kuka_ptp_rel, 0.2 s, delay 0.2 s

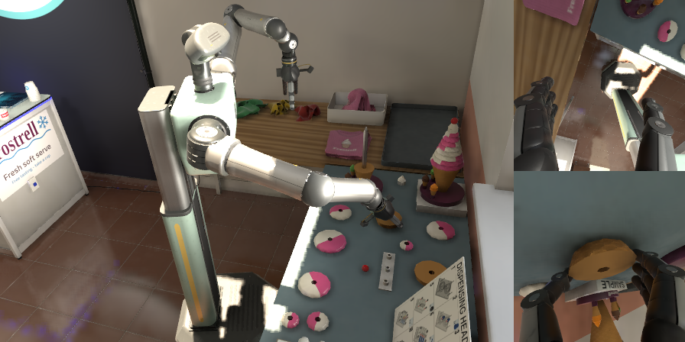R joints 78 28 -114 77 -21 -8 17, 690 -61 807, 46 43 -78, -53 84 15, 86, tips 0 -46 145, 23 54 147, 0 58 147, -23 59 146. L joints 168 60 -139 136 -84 39 -118, 347 321 1158, 0 0 -100, 0 -100 0, 126, tips 0 76 145, 23 -74 147, 0 -74 147, -23 -74 147. Torso joints 757. Base. Camera 308 -1325 1902, -7 83 -55, 100 2 -10

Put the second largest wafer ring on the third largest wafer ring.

R: PTP_REL {A1 3.60, A2 0.93, A3 0.83, A4 3.84, A5 -3.59, A6 -0.90, A7 2.91}
R: GRIP(71.7)
